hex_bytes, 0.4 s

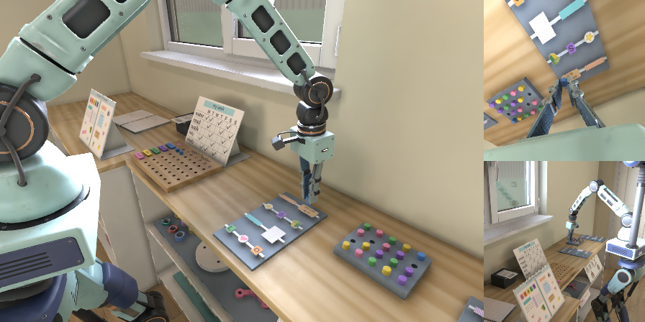R 170 426 600, 8 100 4, -43 0 90, 14. Base. Camera 1281, -1 48 88, 100 2 0

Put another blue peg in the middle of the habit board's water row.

9D3C877CE7C481658CF04800800800
